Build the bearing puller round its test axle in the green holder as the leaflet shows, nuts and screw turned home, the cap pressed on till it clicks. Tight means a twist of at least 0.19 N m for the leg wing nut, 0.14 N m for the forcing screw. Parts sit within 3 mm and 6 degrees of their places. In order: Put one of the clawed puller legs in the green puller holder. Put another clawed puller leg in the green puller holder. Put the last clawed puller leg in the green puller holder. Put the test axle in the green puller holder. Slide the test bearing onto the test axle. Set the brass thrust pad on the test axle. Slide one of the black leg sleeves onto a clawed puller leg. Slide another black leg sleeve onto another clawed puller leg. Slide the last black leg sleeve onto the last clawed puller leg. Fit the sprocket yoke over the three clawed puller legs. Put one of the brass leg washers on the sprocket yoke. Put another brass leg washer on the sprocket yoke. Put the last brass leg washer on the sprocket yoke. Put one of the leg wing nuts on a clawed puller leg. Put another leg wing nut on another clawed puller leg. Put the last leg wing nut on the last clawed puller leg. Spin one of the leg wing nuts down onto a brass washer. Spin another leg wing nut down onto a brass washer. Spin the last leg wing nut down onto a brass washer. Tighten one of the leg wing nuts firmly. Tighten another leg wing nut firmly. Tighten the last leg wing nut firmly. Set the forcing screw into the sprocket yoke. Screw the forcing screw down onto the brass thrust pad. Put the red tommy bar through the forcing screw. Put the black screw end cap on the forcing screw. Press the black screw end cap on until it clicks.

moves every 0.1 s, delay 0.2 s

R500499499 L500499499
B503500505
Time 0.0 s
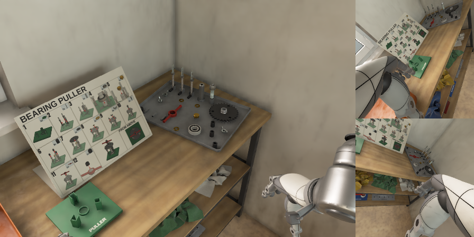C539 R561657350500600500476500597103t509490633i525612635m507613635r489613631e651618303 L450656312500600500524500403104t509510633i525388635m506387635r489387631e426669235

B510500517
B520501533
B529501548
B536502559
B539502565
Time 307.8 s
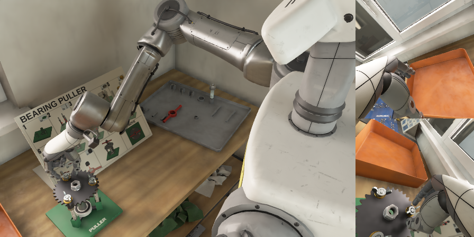C539 R419675395500600500404500473016t515528634i517574635m507547580r489543571e500585459 L389628305500600500595500468104t509510633i525388635m506387635r489387631e446625229

Rt501505500i500495500
Rt501504500i500499500
Rt501507498i501492497m500500499
Rt501513495i502484494m500500496r500500497
R501499500500502500500t501518493i503480492
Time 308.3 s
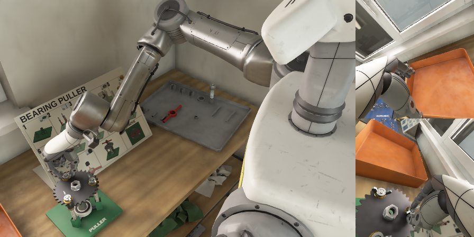C539 R419675395500600500404500473005t516535635i517567636m507547580r489543571e500585459 L389628305500600500595500468104t509510633i525388635m506387635r489387631e446625229

R501499500500516500500t502519493i504480492m500500496r500500497e496505497
R502498500500530500500t502520493m500500497r500500497
R502498500500537500500t502521492i504479492m500500497r500500497
R501499500501538500500t502521492m500500497r500500497e483512483
R501499500501538500500t502521493m500500497r500501497
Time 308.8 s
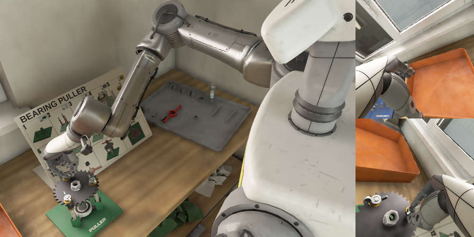C539 R419675395501600500401501510004t516536634i519565635m507548574r489543566e498589457 L389628305500600500595500468104t509510633i525388635m506387635r489387631e446625229

R501498500501538500500t502521493m500500497r500501497e478507475
R501498500501538500500t502522492i501480492m500500497r500501497
R501498499501538500500t503522492m500500497r500501498e478508470
R501499500501536500500t503523492m500501497
R501498500501533500500t503523492r500502499
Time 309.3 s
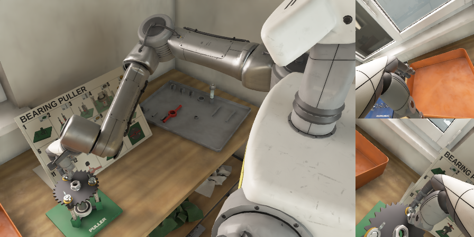C539 R419675395501600499431501573004t516535634i519564635m507548570r489545561e488593444 L389628305500600500595500468104t509510633i525388635m506387635r489387631e446625229

R501498500501528500500t503523492
R501499500501521500500e490505481
R501498500501512500500
hold
hold
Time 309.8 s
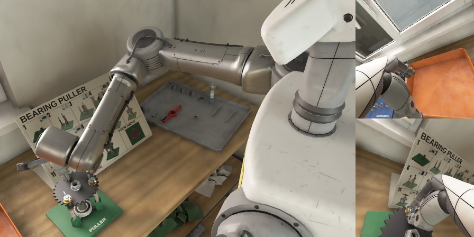C539 R419675395501600500468501595005t516535634i519563635m507549568r489547560e483597436 L389628305500600500595500468104t509510633i525388635m506387635r489387631e446624229

hold
Rt503518494i501485494
Rt501506499i500495499
Rt500499500i500501500
hold
R501498500t500499500i500501500
R501496500i499501500
R501487500t499497500i499503500
R501477500500500500500t499494499i498508500m500499504r500499503
